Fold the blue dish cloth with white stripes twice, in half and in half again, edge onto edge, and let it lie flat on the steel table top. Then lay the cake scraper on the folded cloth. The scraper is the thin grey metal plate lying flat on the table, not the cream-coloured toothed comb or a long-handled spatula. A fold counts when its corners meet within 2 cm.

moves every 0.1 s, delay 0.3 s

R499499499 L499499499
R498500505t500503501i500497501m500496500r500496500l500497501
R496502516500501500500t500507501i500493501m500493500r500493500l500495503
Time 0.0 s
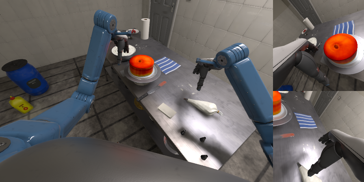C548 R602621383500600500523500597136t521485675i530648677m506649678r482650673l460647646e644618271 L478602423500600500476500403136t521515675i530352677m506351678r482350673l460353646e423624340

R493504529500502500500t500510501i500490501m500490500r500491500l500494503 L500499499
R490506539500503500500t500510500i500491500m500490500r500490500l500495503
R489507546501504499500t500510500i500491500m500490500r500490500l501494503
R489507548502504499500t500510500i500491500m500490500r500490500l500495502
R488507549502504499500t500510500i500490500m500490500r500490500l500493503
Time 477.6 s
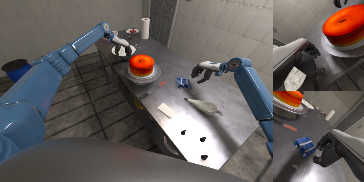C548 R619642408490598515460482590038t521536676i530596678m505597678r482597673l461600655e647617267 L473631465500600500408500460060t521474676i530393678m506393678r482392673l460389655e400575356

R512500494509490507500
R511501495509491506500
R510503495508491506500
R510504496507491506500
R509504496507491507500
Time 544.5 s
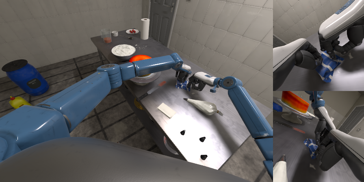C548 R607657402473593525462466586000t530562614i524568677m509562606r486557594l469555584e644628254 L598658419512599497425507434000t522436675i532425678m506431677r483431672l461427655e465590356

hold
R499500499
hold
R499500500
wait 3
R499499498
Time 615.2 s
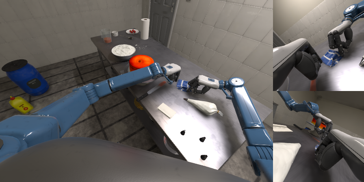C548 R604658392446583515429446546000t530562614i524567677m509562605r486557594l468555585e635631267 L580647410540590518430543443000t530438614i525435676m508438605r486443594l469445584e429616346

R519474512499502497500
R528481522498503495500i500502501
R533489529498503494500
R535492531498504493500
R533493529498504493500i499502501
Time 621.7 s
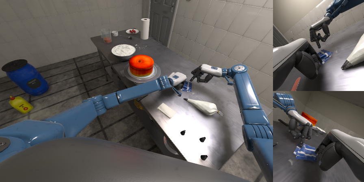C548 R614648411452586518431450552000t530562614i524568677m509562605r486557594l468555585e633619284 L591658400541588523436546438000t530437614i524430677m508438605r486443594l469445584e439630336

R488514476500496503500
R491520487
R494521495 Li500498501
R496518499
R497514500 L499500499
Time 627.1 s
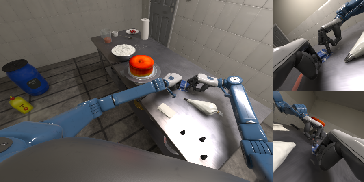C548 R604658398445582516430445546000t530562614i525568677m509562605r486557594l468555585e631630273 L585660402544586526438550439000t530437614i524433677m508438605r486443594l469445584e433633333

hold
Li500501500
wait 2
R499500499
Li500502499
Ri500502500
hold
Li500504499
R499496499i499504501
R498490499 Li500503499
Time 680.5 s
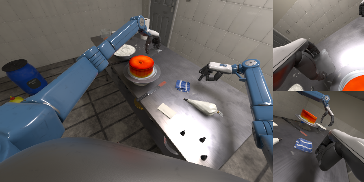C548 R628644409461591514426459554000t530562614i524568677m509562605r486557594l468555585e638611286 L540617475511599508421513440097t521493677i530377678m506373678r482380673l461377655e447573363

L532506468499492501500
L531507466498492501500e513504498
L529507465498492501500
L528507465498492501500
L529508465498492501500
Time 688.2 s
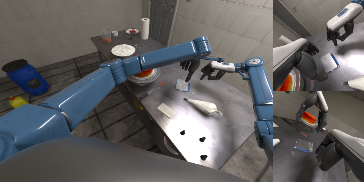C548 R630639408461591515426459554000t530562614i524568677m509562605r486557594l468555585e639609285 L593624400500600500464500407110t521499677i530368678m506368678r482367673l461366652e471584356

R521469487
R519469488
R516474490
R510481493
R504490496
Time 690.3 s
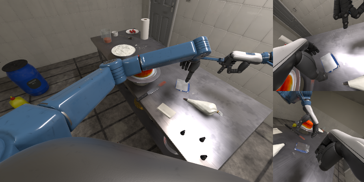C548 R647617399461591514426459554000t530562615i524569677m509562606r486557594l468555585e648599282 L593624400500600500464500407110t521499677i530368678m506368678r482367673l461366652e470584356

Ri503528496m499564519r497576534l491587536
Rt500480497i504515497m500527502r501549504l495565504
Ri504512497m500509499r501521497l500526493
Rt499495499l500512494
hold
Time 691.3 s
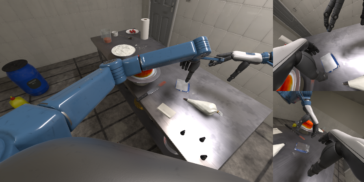C548 R647617399461591514426459554136t521484675i530647678m505649678r482650672l460647646e648599282 L593624400500600500464500407110t521499677i530368678m506368678r482367673l461366652e470584356

hold
hold
hold
hold
hold
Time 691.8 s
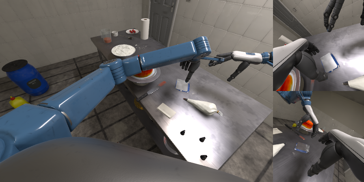C548 R647617399461591514426459554136t521484675i530647678m505649678r482650672l460647646e648599282 L593624400500600500464500407110t521499677i530368678m506368678r482367673l461366652e471584356

hold
hold
hold
hold
hold
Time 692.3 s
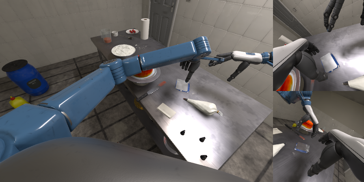C548 R647617399461591514426459554136t521484675i530647678m505649678r482650672l460647646e648599282 L593624400500600500464500407110t521499677i530368678m506368678r482367673l461366652e471584356

done
